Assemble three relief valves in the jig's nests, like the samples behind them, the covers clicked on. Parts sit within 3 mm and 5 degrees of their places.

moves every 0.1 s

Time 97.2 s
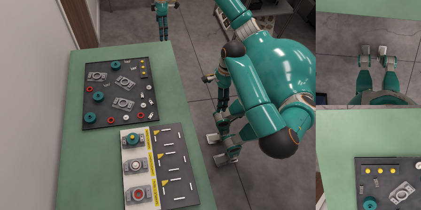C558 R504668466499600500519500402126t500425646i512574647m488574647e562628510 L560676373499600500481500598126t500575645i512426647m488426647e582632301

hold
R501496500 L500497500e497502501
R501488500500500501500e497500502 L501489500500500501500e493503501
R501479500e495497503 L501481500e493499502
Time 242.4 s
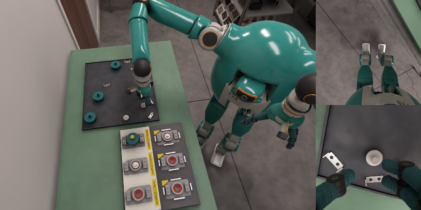C558 R485713387500600500451500587032t500475646i512524646m488524647e485630457 L588653319499600500413499549126t500575645i512426647m488426647e653622293

R495510506
hold
hold
hold
R500507500500501500500
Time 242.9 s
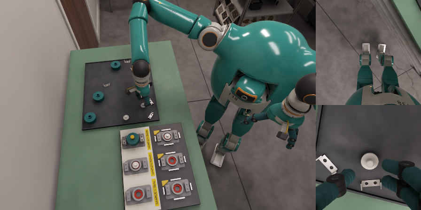C558 R484714388500600500451500587032t500475646i512524646m488524647e485629458 L588653319499600500413499549126t500575645i512426647m488426647e653622293

R499515500500502499500
R499520500
R499520500
R500514500
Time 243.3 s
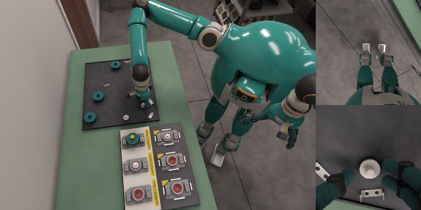C558 R483722388501600500452500588032t500475646i512524646m488524647e483634457 L588653319499600500413499549126t500575645i512426647m488426647e653622293

R500507500
R500503500
hold
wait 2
Rt500506499i500492500m500494499
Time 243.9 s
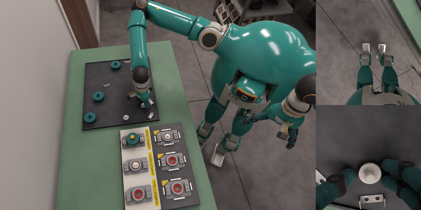C558 R483724388501600500452500588032t500475646i512524646m488524647e483636456 L588653319499600500413499549126t500575645i512426647m488426647e653622293

Rt500506500i500490500m500494500
Rt500506500i500495500
Rt500505500i500495500m500495500
Rt500502499i500498499m500499499
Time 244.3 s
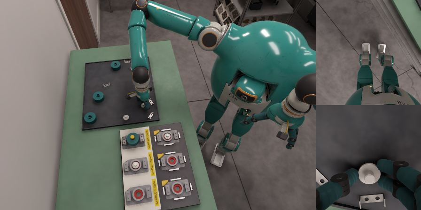C558 R483724388501600500452500588022t500480646i512519647m488519647e483636456 L588653319499600500413499549126t500575645i512426647m488426647e653622293

Rt500504499i500496499m500498499
R499498500t500504498
R500495500
R500490500
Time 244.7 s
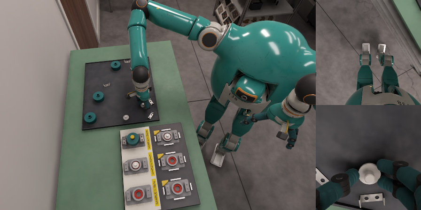C558 R483723388501600500452500588021t500480646i512518647m488518646e483635456 L588653319499600500413499549126t500575645i512426647m488426647e653622293

R500486500
R500484500
R500484500
R500488500
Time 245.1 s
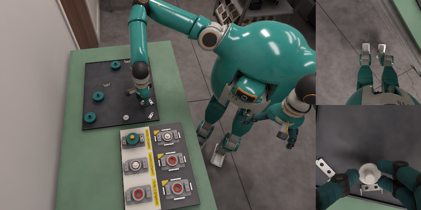C558 R483717388500600500452500588021t500480645i512518647m488518646e484631457 L588653319499600500413499549126t500575645i512426647m488426647e653622293

R500494500
hold
hold
hold
R503494492
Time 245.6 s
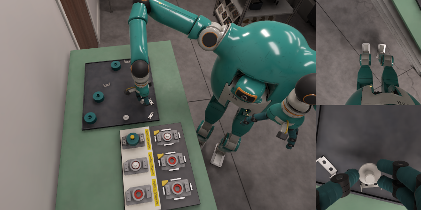C558 R483715388501600500452500588021t500480645i512518647m488518646e485630458 L588653319499600500413499549126t500575645i512426647m488426647e653622293

R507488482
R511487469e486527479
R515488459
R518491453
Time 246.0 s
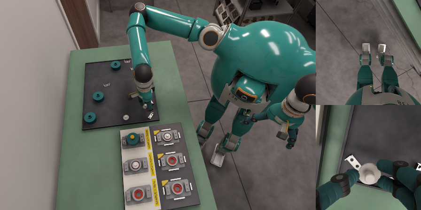C558 R488710375501600500452500588021t500480645i512518647m488518646e480641449 L588653319499600500413500549126t500575645i512426647m488426647e653623292

R518492452500500501500
R518495452
R518496451
R518498452
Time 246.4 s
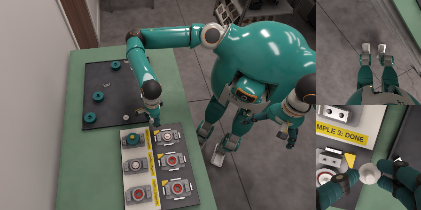C558 R496707354500600501452500588021t500480645i512518647m488518646e477655425 L588653319499600500413500549126t500575645i512426647m488426647e653622293

R519499452
R519499452
R518500452
R518501452499499500500
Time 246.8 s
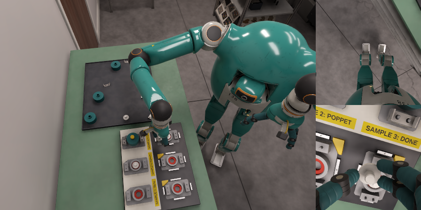C558 R505707332500600501452499588021t500480645i512518647m488518646e482661402 L588653319499600500413500549126t500575645i512426647m488426647e653622293

R519502451
R519502451
R519503452
R518505453
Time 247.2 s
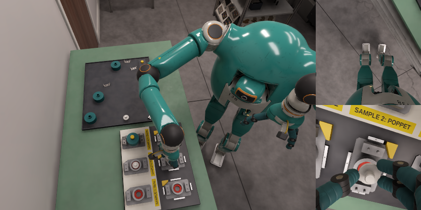C558 R513708311500600501451499587021t500480645i512518647m488518646e492661381 L588653319499600500413500549126t500575645i512426647m488426647e653622293

R518507453500499500500
R517510455
R515511460
R511512471
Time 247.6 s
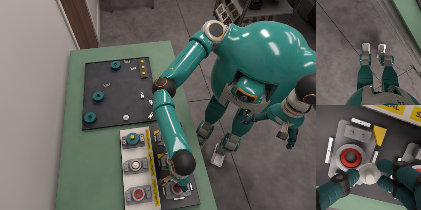C558 R521712291500600502450499587021t500480645i512518647m488518646e509659364 L588653319499600500413500549126t500575645i512426647m488426647e653622293

R507512482
R503508492
Rt500503499i500495498
R499500500
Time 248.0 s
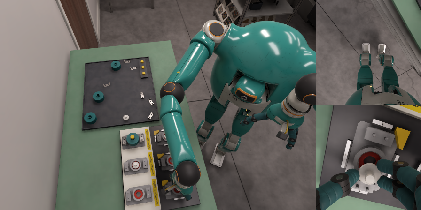C558 R523715287500600501450499587021t500480645i512518647m488518646e514660360 L588653319499600500413499549126t500575645i512426647m488426647e653622293

R499500500499500500500
hold
hold
R498502500
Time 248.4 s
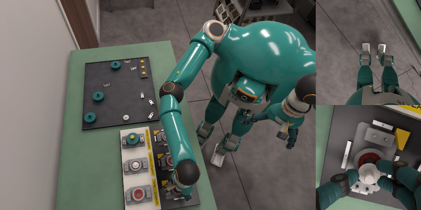C558 R523715286500600500450500587021t500480645i512518646m488518646e513660361 L588653319499600500413499549126t500575645i512426647m488426647e653622293

R495503499
R496505499
R499505500
R500504500
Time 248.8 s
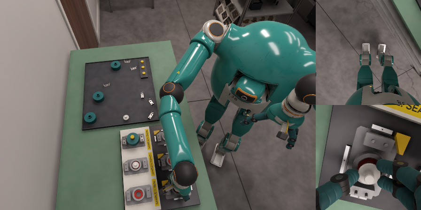C558 R521717286500600500450500587021t500480645i512518646m488518646e514660361 L588653319499600500413499549126t500575645i512426647m488426647e653622293

R500502500
R500502500
hold
hold
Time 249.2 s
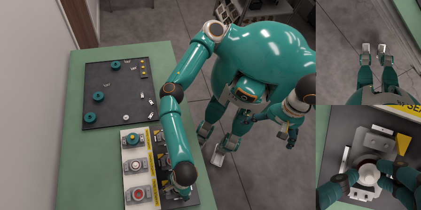C558 R521718286500600500450500587021t500480645i512518646m488518646e514661361 L588653319499600500413499549126t500575645i512426647m488426647e653622293

hold
Rt500502500i500498500m500499500
R500501500t500501500i500499500m500499500
Rt500498500i500502500m500502500
R500499500t500497500i500503500m500503500
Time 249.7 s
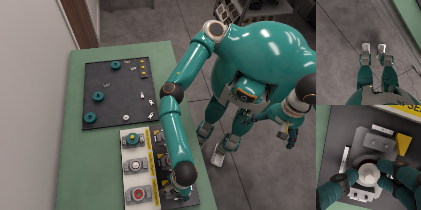C558 R521718286500600500450500587022t500479646i512519647m488519647e514661361 L588653319499600500413499549126t500575645i512426647m488426647e653622293

R500494500t500496500i500504500m500505500
R500488500i500504500
R500483500
R500482500i500502500
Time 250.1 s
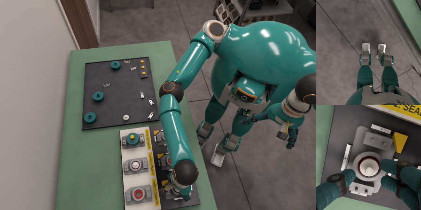C558 R521713286500600500450500587031t500475646i512523647m488523647e513658360 L588653319499600500413499549126t500575645i512426647m488426647e653622293

R500488500
hold
hold
R500500500
R499499502
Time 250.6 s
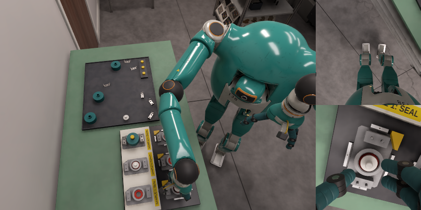C558 R521710286500600500450500587031t500475646i512524647m488524647e513657360 L588653319499600500413499549126t500575645i512426647m488426647e653622293

R495494508500498500500
R488489517500496500500
R480488529500493500500
R474490538500491499500
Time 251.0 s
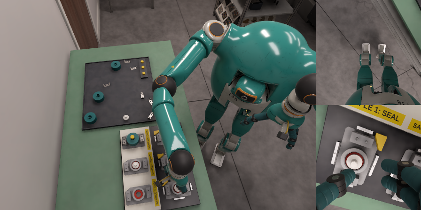C558 R516706294499600500445500584031t500475646i512524647m488524647e504657367 L588653319499600500413499549126t500575645i512426647m488426647e653622293

R470492543501490499500
R469494544501490500500
R470497544501490500500
R470498544501490499500
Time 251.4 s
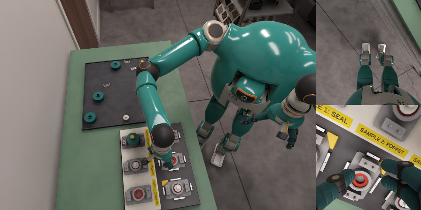C558 R503704313500600500433500574031t500475646i512524647m488524647e489657386 L588653319499600500413499549126t500575645i512426647m488426647e653622293

R469499544500490499500
R469500544500490500500
R470502544501489500500
R470503544501490500500
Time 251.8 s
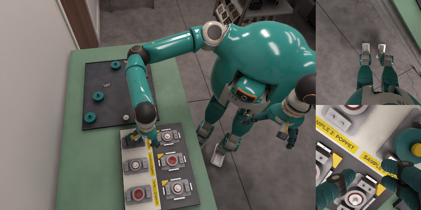C558 R489704332500600500422500562031t500475646i512524647m488524647e480655406 L588653319499600500413499549126t500575645i512426647m488426647e653622293

R470504544501490499500
R470505544500490499500
R470507544500490500500
R471509543501490500500
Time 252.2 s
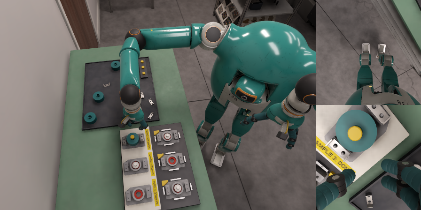C558 R475706352500600500413500550031t500475646i512524647m488524647e477651427 L588653319499600500413499549126t500575645i512426647m488426647e653622292

R473512540501490500500
R476515535500490500500
R482516525500492500500
R489515515500495500500
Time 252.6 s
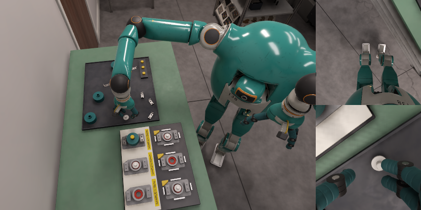C558 R465712367500600500407500537031t500475646i512524647m488524647e478647440 L588653319499600500413499549126t500575645i512426647m488426647e653622293

R495509507
R498503502500499500500
R500500500
hold
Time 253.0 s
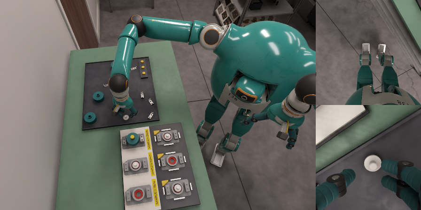C558 R463715369500600500406500535031t500475646i512524647m488524647e478647442 L588653319499600500413499549126t500575645i512426647m488426647e653622293

R500500500500501500500
R498503501500507500500
R496508503500512500500
R497518502500509500500
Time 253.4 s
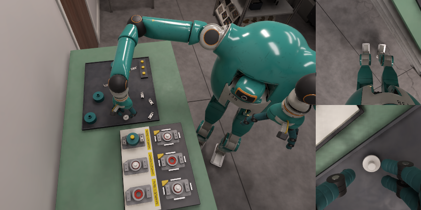C558 R463716370500600500410500543031t500475646i512524647m488524647e478647442 L588653319499600500413499549126t500575645i512426647m488426647e653622293

R499526501
R500520500
R500509500
hold
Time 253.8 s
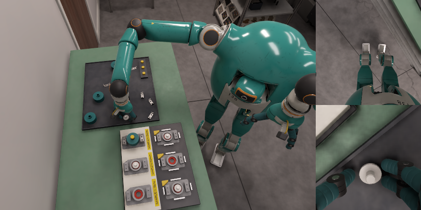C558 R462724370500600500411500546031t500475646i512524647m488524647e478651441 L588653319499600500413499549126t500575645i512426647m488426647e653622293

R500501500
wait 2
Rt500505500i500495500m500496500
Rt500506500m500495500
R500500501i500494500m500495500
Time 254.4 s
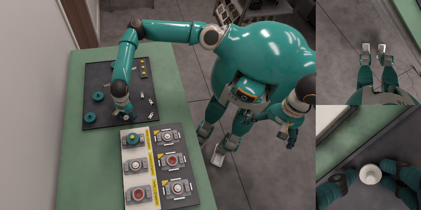C558 R462724370500600500411500546025t500478646i512521647m488521647e478651441 L588653319499600500413499549126t500575645i512426647m488426647e653622293

Rt500506500i500494500m500495500
Rt500501500m500498500
R500500500t500504498i500498499m500497499
hold
